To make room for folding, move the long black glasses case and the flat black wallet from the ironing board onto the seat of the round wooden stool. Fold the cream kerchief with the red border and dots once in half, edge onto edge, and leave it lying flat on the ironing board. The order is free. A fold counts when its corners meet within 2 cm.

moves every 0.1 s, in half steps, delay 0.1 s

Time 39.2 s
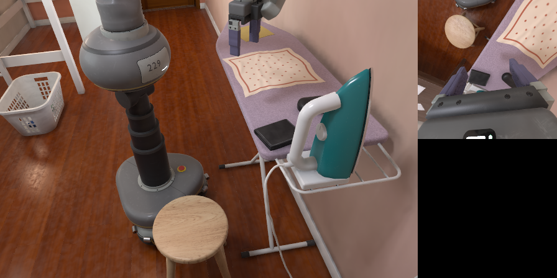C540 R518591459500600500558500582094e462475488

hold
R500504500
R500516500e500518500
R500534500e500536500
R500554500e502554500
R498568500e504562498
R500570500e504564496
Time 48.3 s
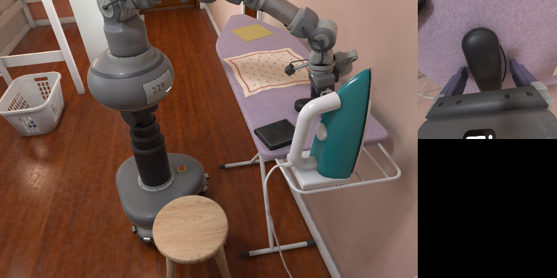C540 R577638449515599501497500600094e494548476

R500500500500500500460
R500500500500500500460
hold
hold
R498498500500500500460
R498498500500500500490
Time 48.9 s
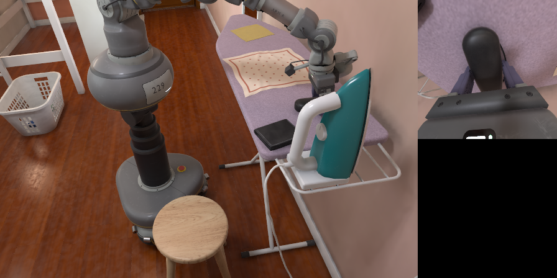C540 R577638449515599500497500600060e494549476

R498498500500500500490
R500492500500500500490
R498478500500500500490
R494458498
R482436495
R471424490
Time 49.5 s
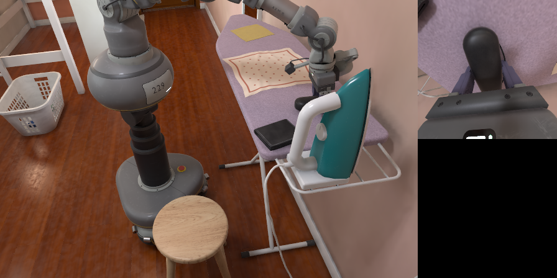C540 R577636449515599500497500600059e494547476

R461424487
R459438487
R468462492
hold
R494492500
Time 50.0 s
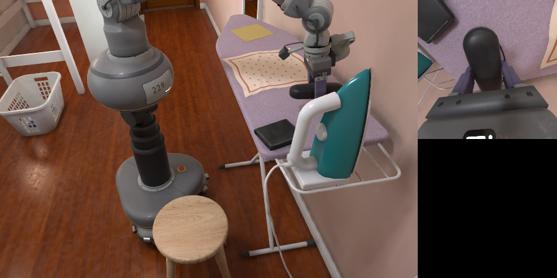C540 R571623447516599500497500600059e488534474

hold
hold
hold
R476500492500504500500
R449500482500508500500
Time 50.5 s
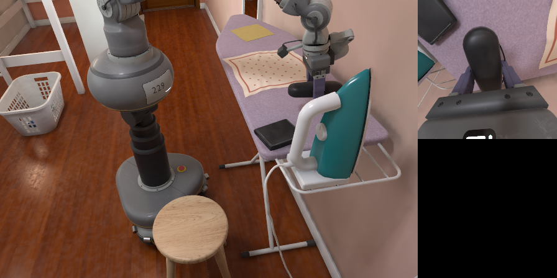C540 R570623447515599501497500600059e487533474

R412498470500512500500
R384496462500516498500
R367498457500520500500
R355502456500522500500
R353508454500524502500
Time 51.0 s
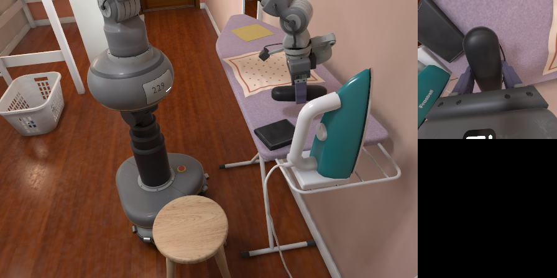C540 R554623442516599499505500600059e478522472

R353512454500524502500
R353518452502524502500
R353524454502524502500
R355530454502526500500
R357538454500526500500
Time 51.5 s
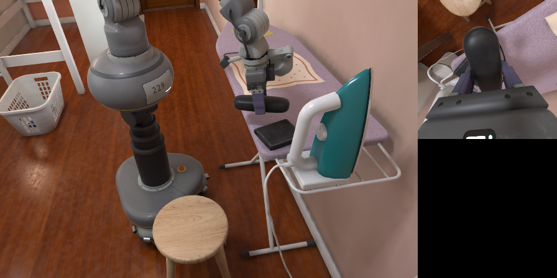C540 R526626433516599497521500598059e464511468

R361546454500528500500
R363554457500528502500
R367564457500530502500
R370572459500530502500
R378582460500530500500
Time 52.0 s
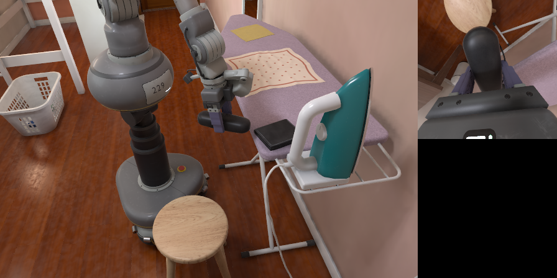C540 R499635424515599494539500592059e453509462

R382590462500530500500
R390602466500530500500
R398610469500530500500
R408618472500530502500
R416624472498530502500
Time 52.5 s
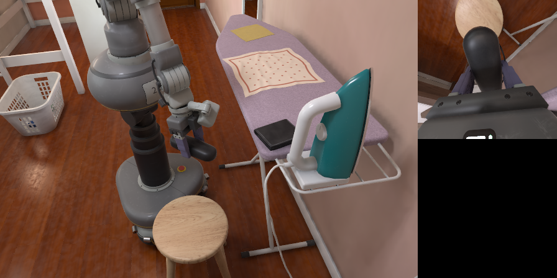C540 R474655417513599491558499581059e445521447

R426630475498530500500
R435634480498530500500
R443638482500528500500
R451642485500528500500
R459646487500526500500
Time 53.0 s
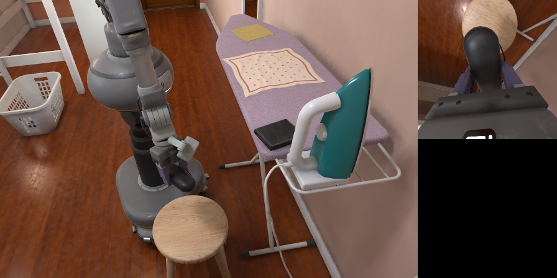C540 R461679412511599489572500569059e443539436

R467648490498526500500
R474650492498526500500
R480650495498524500500
R486648495498524500500
R490640497498522500500
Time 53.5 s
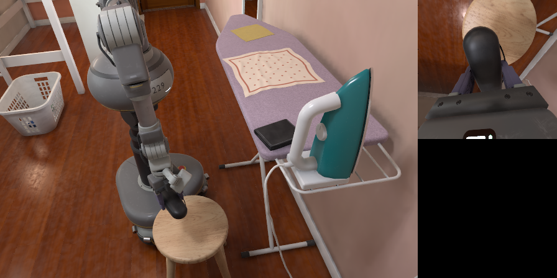C540 R454711410508599488584500554059e442572430

R496618500498518500500
R500590500498512500500
R502556500498508500500
R502530500
hold
